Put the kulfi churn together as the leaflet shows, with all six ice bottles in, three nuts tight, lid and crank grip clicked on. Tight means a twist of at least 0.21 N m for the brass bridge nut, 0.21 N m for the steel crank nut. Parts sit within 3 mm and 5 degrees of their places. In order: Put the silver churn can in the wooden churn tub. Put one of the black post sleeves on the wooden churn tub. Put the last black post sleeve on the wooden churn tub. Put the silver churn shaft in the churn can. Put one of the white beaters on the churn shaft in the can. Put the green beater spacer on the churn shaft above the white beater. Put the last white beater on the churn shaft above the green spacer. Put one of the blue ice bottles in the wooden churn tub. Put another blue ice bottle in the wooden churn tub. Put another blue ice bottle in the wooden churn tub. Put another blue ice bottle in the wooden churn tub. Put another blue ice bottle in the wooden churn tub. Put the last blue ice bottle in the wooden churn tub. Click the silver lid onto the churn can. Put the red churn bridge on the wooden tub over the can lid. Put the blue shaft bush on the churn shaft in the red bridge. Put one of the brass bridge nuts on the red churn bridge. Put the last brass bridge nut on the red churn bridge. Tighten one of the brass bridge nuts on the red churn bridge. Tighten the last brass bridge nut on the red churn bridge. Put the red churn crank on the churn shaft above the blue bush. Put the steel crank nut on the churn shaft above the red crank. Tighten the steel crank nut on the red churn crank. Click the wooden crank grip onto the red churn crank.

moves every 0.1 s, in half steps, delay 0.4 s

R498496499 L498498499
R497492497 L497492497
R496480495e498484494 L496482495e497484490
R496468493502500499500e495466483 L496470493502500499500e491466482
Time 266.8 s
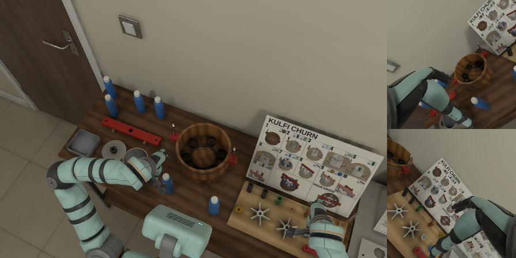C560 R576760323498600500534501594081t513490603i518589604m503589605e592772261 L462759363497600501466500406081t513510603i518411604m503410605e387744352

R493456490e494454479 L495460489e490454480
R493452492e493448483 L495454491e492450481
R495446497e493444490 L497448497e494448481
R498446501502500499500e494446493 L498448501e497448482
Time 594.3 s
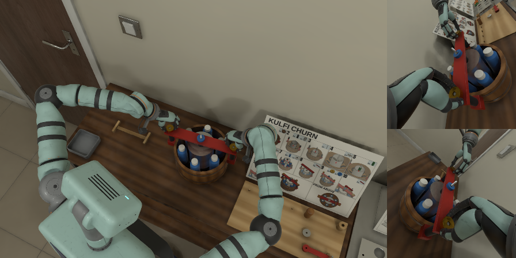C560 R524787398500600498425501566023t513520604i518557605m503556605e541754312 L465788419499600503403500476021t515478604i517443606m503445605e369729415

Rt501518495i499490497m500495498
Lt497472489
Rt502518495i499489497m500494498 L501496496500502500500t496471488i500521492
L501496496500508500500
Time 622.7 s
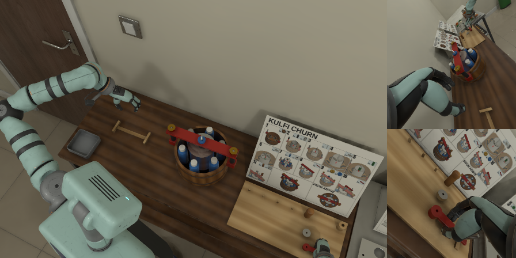C560 R599833313499600500542501591022t513524603i517557604m504560604e546754242 L428766428500600503400500504042t513488604i518433605m503434605e338728400

Rt500505500i500494500m500494500
Rt500504500
Rt500504500i500495500m500495500
Rt500501499i500498499m500499499
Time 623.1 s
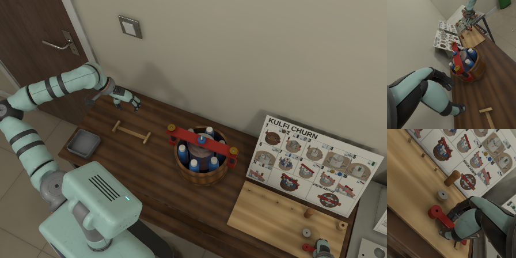C560 R599833313499600500542501591022t513522605i517557605m504557605e546754242 L428766428500600503400500504042t513488604i518433605m503434605e338728400

Rt500509497i500494498m500497498
Rt501516495i500490497m500495498
Rt502520493i500488496m500494498
Rt502518494
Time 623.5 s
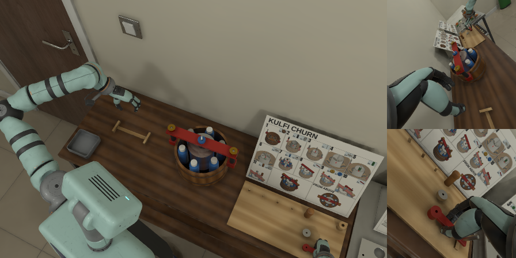C560 R599832313499600500542501591015t513525605i517553606m504553606e546754242 L428766428500600503400500504042t513488604i518433605m503434605e338728400

Rt502518493i499488495m500493497
hold
hold
R498478501
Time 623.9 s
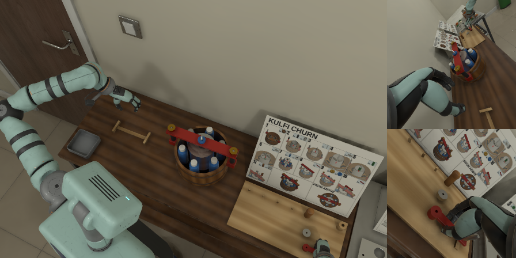C560 R599833313499600500542501591013t513527604i518552605m504553605e546754242 L428766428500600503400500504042t513488604i518433605m503434605e338728400

R495458504
R480440516
R463430532500498500500
R448430549
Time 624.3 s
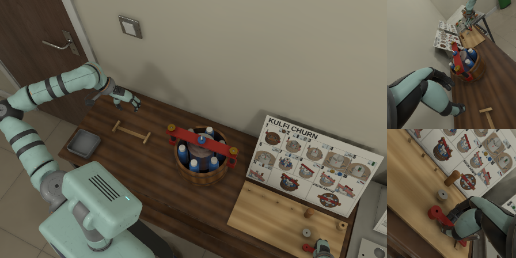C560 R599832313499600500542501591013t513527604i517552605m503552605e546754242 L428766428500600503400500504042t513488604i518433605m503434605e338728400

R437436560
R430446567
R427454570
R425458570
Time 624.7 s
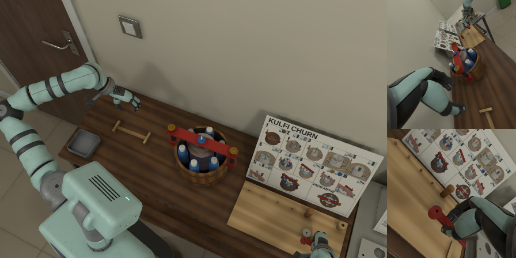C560 R594819318499600500542501591013t513527604i517552605m503552605e545747241 L428766428500600503400500504042t513488604i518433605m503434605e338728400

R423458571
R425458570
R427460570501498502500e517506551
R428460567
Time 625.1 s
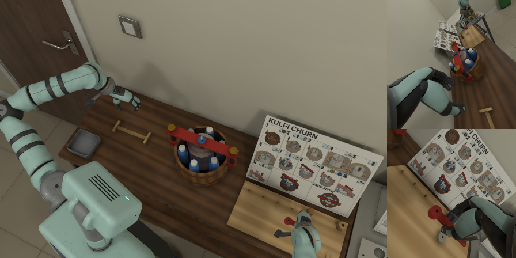C560 R578809333499600500542501591013t513527604i517552605m503552605e546744243 L428766428500600503400500504042t513488604i518433605m503434605e339728400

R427460565
R429456565
R430454567
R426456568
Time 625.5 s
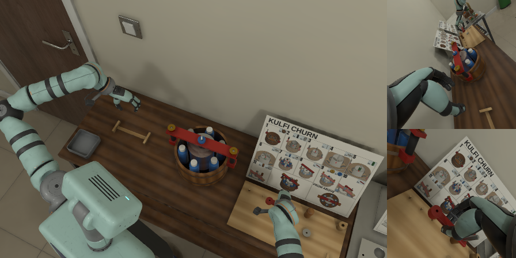C560 R562800349499600500541501591013t513527604i517552605m503552605e549745252 L428766428500600503400500504042t513488604i518433605m503434605e339728400

R424458568502498499500
R426458568
R430456567
R429456565
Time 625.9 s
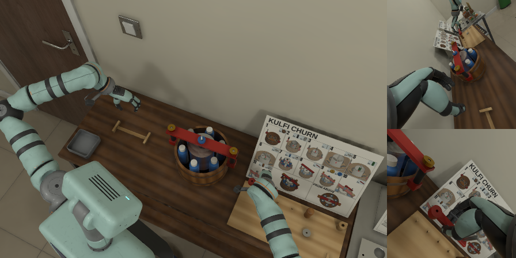C560 R546791364499600500541501591013t513527604i517552605m503552605e551746267 L428766428500600503400500504042t513488604i518433605m503434605e338728400

R427458565
R427462565
R428464567
R429470565
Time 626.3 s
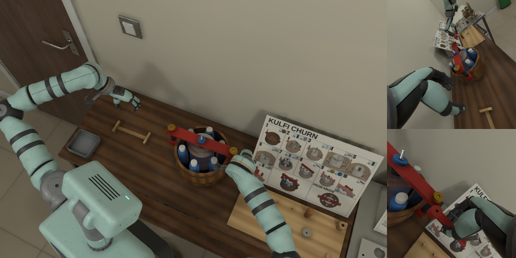C560 R530783380499600500540501592013t513527604i517552605m503552605e550744287 L428766428500600503400500504042t513488604i518433605m503434605e338728400

R434478559502498499500
R450496544
R468510526
R484510511t501518494
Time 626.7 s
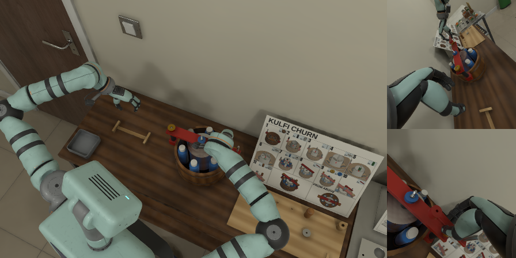C560 R514775395499600500540501592013t513527604i517552605m503552605e543740306 L427766428500600503400500503042t513488604i518433605m503434605e338728400

hold
hold
hold
hold
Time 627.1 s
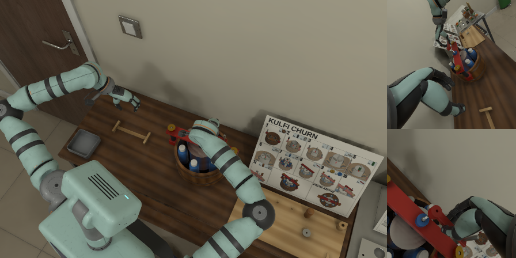C560 R504775404499600500540501592013t513527604i517552605m503552605e535738319 L427766428500600502400500503042t513488604i518433605m503434605e338728400

hold
R503498497
hold
hold
hold
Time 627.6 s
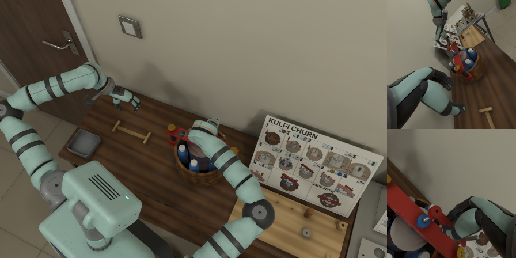C560 R504775404499600500539500592013t513527604i517552605m503552605e534739319 L427766428500600503400500504042t513488604i518433605m503434605e338728400

hold
R498498492499498498500
R495502491
R493504492499498498500
R495504491
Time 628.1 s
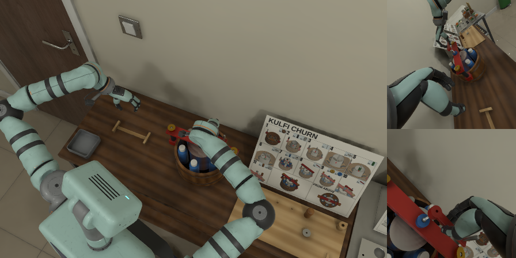C560 R505776404499600500539500592013t513527604i517552605m503552605e535739319 L427766428500600503400500504042t513488604i518433605m503434605e338728400

R498504492
R500504494
R499504496
R499506496
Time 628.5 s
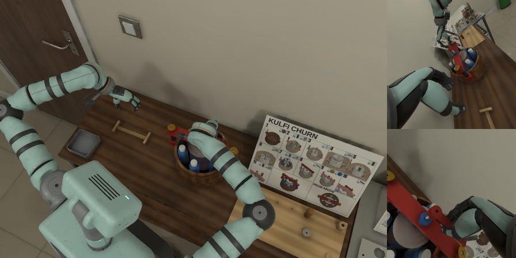C560 R504777403500600500538500592013t513527604i517552605m503552605e535739319 L427766428500600503400500504042t513488604i518433605m503434605e338728400

R499506498
R499506498499500498500
R499506496
R499508496
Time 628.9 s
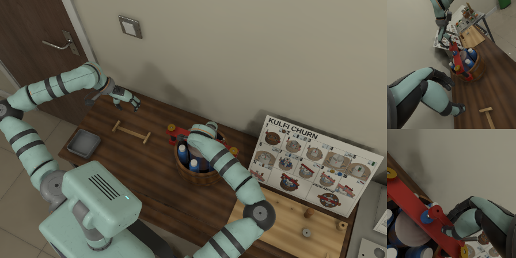C560 R503779403500600500538500592013t513526604i517552605m503552605e535740319 L427766428500600503400500504042t513488604i518433605m503434605e338728400

R499508498
R499508498
R499506496
R501496498
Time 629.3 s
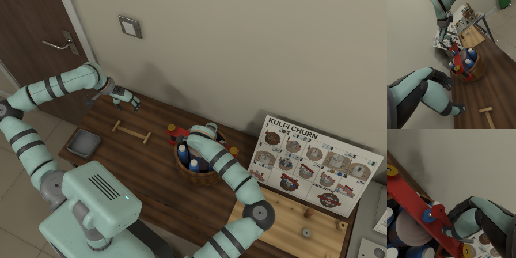C560 R503781403501600499538500592013t513526604i517551605m503552605e535741319 L427766428500600503400500504042t513488604i518433605m503434605e338728400

R501494498
hold
hold
hold
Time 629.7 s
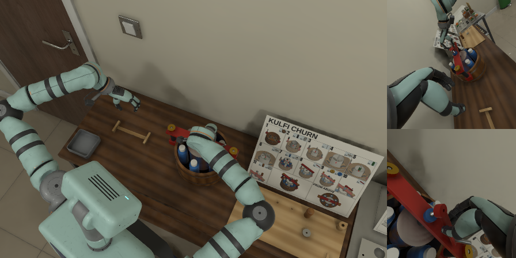C560 R503782403501600500538500592013t512526604i517551605m503552605e535742319 L427766428500600503400500504042t513488604i518433605m503434605e338728400

hold
R501498498
R504504499
R504508499
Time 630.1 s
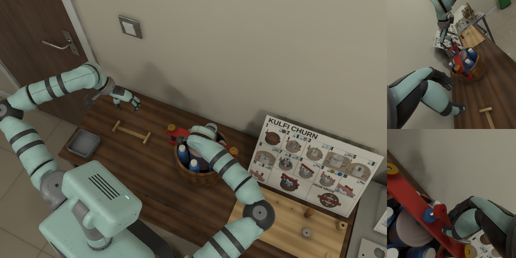C560 R503781403501600499538500592013t513526604i517551605m503552605e535741319 L427766428500600502400500504042t513488604i518433605m503434605e338728400

R504506499
R501506498
R499498496
hold
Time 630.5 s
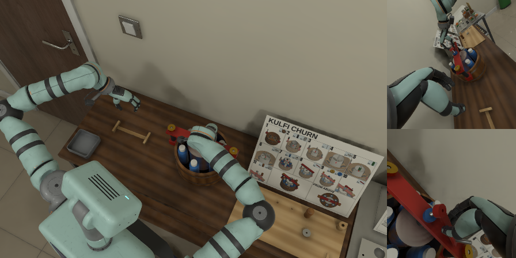C560 R504782403501600499538500592013t513526604i517551605m503552605e535742319 L427766428500600503400500504042t513488604i518433605m503434605e338728400

R501498498
hold
hold
hold
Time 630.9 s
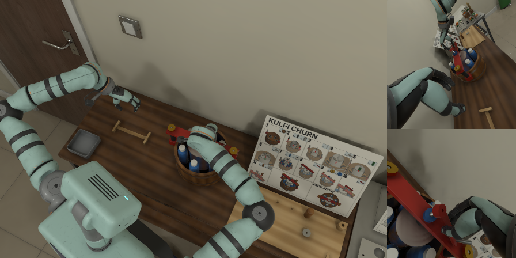C560 R503782403501600499538500592013t513526604i517551605m503552605e535742319 L427766428500600503400500504042t513488604i518433605m503434605e338728400

R501488496
R501476496t501519493i500489497m500495499
R499468498
R498470499
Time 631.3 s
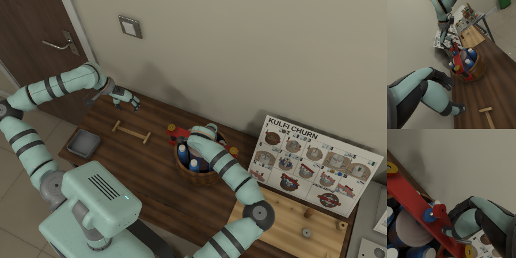C560 R504782403501600499538500592013t513526604i517551605m503552605e535742319 L427766428500600503400500504042t513488604i518433605m503434605e338728400

R498480499
Rm501493497
hold
hold
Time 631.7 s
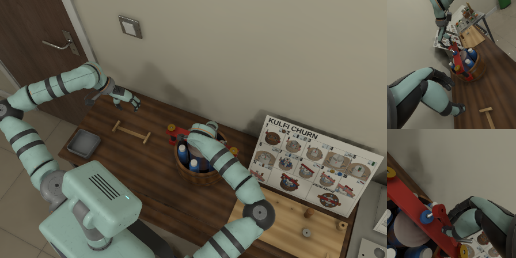C560 R504778403501600499538500592013t512527604i518552605m503553606e535740319 L427766428500600503400500504042t513488604i518433605m503434605e338728400

R501496496499500496500
R499496496500500492500
R497494497499500488500
R497494497497502484500t503518493
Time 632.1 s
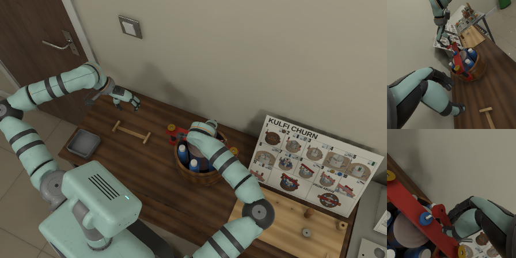C560 R503776403501600499538500592013t512527604i518552605m504553606e534739319 L427766428500600503400500504042t513488604i518433605m503434605e338728400

R497494497497502482500
R497494497496500480500
R497494497496500478500
R495494497493502477500
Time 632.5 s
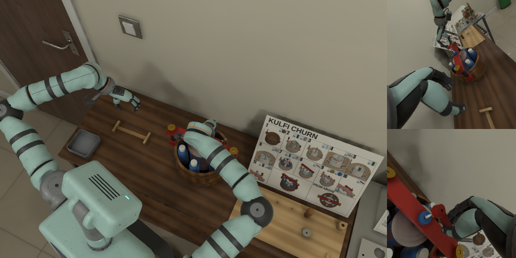C560 R503776403509600498538499592013t512527604i518552605m504553606e533737320 L427766428500600503400500504042t513488604i518433605m503434605e338728400

R495494497494502479500
R498496499496500480500
R499496498497500484500
R499496498499500488500
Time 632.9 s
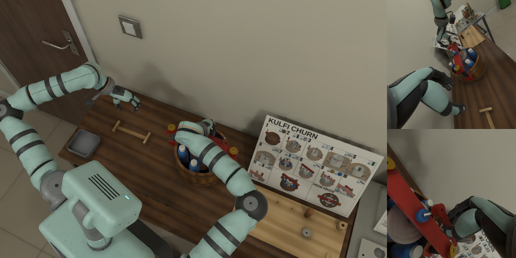C560 R503775403524597495538496592013t513527604i518552606m504552606e529734324 L427766428500600503400500504042t513488604i518433605m503434605e338728400

R499496496500500492500
hold
hold
hold
